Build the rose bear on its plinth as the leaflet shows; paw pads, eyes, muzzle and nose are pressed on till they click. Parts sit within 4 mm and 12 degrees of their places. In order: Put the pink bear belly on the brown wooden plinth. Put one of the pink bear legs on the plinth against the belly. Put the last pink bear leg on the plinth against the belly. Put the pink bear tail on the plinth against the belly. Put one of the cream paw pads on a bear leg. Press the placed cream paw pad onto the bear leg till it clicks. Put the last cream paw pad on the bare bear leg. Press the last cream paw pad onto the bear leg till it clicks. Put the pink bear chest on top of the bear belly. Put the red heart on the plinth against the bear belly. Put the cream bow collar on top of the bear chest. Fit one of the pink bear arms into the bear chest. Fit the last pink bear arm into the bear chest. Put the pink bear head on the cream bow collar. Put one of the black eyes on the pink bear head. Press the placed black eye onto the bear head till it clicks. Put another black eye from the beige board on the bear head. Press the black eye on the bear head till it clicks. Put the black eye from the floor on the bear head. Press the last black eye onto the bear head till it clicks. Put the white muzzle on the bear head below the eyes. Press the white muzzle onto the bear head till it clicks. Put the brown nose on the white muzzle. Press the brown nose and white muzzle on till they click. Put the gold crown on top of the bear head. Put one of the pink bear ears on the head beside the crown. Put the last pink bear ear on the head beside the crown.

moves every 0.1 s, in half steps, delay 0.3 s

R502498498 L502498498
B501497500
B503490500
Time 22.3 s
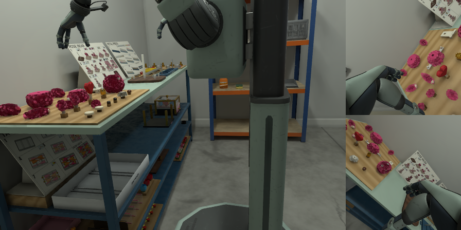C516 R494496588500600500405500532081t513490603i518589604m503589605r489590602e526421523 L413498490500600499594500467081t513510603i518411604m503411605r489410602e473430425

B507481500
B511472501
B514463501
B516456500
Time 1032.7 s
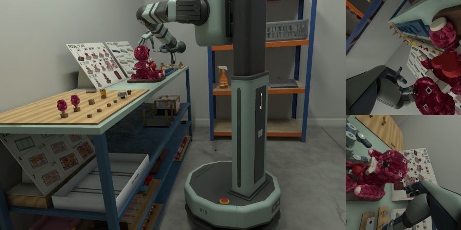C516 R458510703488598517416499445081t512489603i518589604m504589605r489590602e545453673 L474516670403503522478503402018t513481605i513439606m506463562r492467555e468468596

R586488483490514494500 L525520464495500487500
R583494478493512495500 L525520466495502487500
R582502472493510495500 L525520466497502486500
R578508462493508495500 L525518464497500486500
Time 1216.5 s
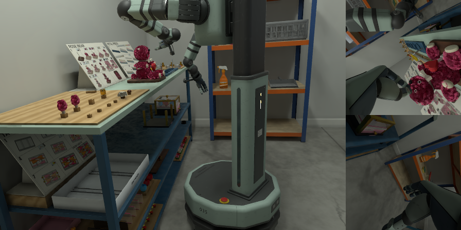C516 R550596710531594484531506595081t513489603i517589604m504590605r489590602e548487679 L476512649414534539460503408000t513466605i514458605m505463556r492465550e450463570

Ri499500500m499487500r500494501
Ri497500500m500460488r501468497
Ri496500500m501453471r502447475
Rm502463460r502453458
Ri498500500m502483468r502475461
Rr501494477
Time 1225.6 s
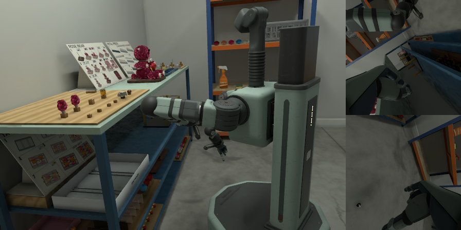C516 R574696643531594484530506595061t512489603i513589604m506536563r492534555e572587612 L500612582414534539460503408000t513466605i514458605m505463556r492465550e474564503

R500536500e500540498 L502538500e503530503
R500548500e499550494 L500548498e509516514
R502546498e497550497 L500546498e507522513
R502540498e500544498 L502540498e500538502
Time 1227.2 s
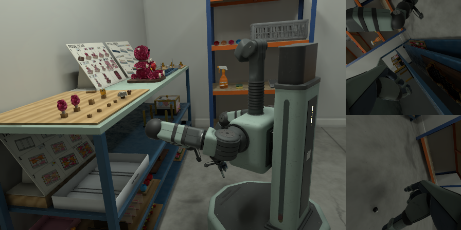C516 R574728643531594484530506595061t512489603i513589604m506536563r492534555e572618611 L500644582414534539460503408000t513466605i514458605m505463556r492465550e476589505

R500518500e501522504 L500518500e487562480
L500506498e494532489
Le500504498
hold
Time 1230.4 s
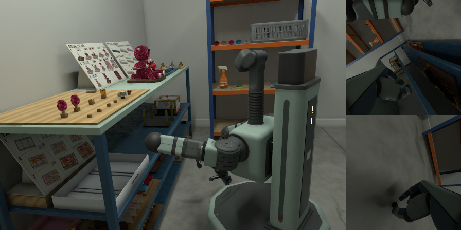C516 R580751639531594485529506596011t513522605i513556605m506536562r492534555e574640608 L500651582414534539460503408000t513466605i514458605m505463556r492465550e474604503

hold
R500502500
R502506500
R504508499
R504510499
R504510499
R504508499
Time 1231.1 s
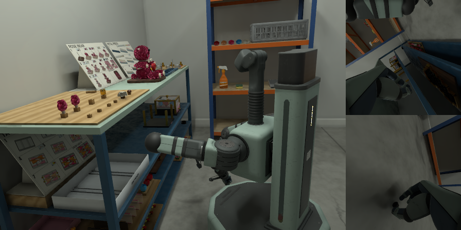C516 R580752639531594485529506596012t513522605i513556605m506536562r492534555e574641607 L500651582414534539460503408000t513466605i514458605m505463556r492465550e474604503

R502506500
hold
hold
hold
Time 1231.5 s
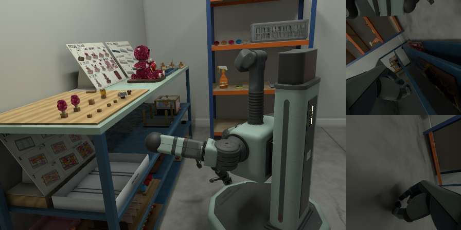C516 R581754639531594485529506596012t513522605i513556605m506536562r492534555e575643606 L500651581414534539460503408000t513466605i514458605m505463556r492465550e474604503

hold
R502502498
R501502496
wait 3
Rt500504500i500497500
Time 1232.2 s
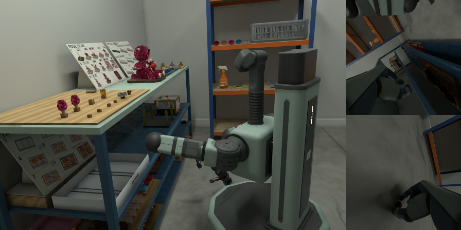C516 R581754639531594485529505596012t513522605i513557605m506536562r492534555e575644606 L500651581414534539460503408000t513466605i514458605m505463556r492465550e474603503

Rt500506500i500496500
Ri500495500
Rt500505500i501494500
Rt500505500i501494500
Rt500505500i501493500
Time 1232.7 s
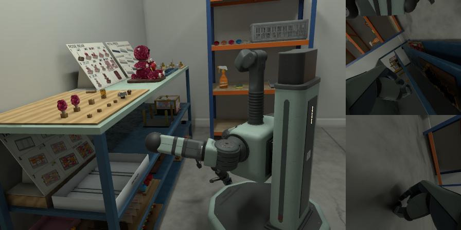C516 R581754639531594485529505596008t513526605i512556606m506536562r492534555e575644606 L500651581414534539460503408000t513466605i514458605m505463556r492465550e474603503

Rt500501499i501495499
Rt500505498i501491497m499500499r500500499
Rt500506498m500500497r500500497
Rt500507498i501490497
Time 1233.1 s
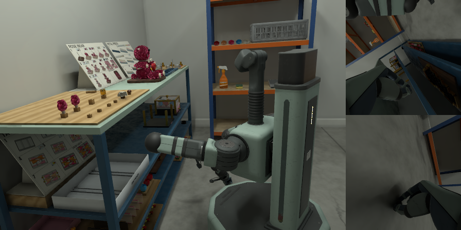C516 R581754639531594486529505596003t513530605i513554607m506536562r492534555e575644606 L500651581414534539460503408000t513466605i514458605m505463556r492465550e474603503

Rt501507498m500500497
Ri501491498m500500497r500500498
Rr500500498
Rt500503499i500496499m500500499r500500499
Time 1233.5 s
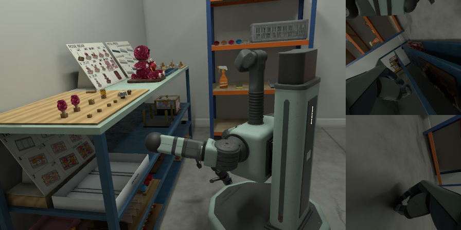C516 R581754639532594485529505596003t512530605i513553606m506536560r492534553e575644606 L500651581414534539460503408000t513466605i514458605m505463556r492465550e474604503

Rt499500500i500500499m500500502r500500501
Rt500499500i500501500m500500502
Ri500501500
R502502498t500499500i500501500
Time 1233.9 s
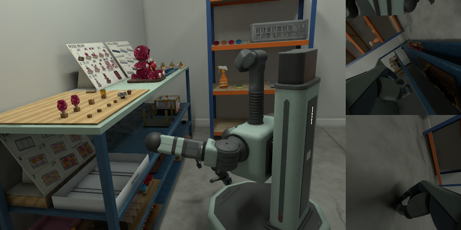C516 R581754639531594485529505596003t513529605i513553606m506537558r492534551e575644606 L500651581414534539460503408000t513466605i514458605m505463556r492465550e474604503

Rt500499500i500502500
Rt500496500i500505500
Rt500497500
Ri499506500
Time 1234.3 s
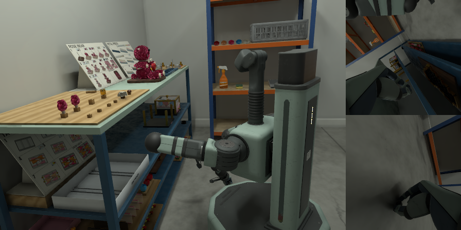C516 R581754639531594485529505596005t512528605i513554606m506537560r492534552e575644606 L500651581414534539460503408000t513466605i514458605m505463556r492465550e474604503

hold
Ri499506501
hold
Ri499506501
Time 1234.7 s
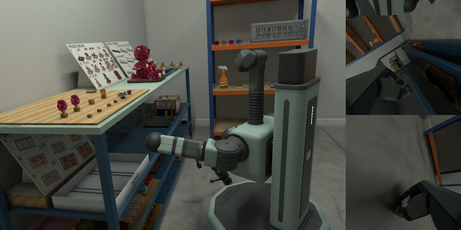C516 R581754638531594485529506596009t512525605i513556605m506537560r492534552e575644606 L500651581414534539460503408000t513466605i514458605m505463556r492465550e474604503

Ri499507501
hold
hold
R502500502i499508502
hold
R504500501i500508501
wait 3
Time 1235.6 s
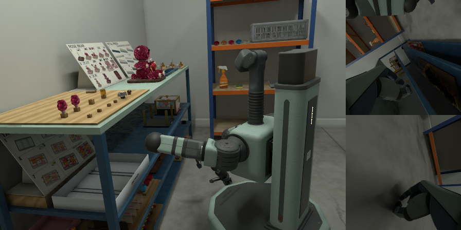C516 R581754638531594485529506596010t512525605i512557606m506537560r492534552e575643606 L500651581414534539460503408000t513466605i514458605m505463556r492465550e474604503

hold
Rt500504500i500497500m500500503r500500503
Rt500506500i500494500
hold
Rt500506500i500493500
Rt500505500i501492500
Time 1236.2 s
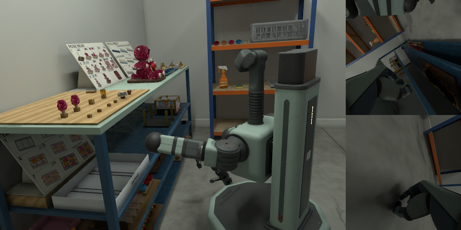C516 R581754638531594485529506596008t512526605i513557606m506536561r492534554e575643606 L500651581414534539460503408000t513466605i514458605m505463556r492465550e474604503

Rt501504498i501494498
Rt501506497i501492497m500500498r500500498
Rm500500497
Rr500500497
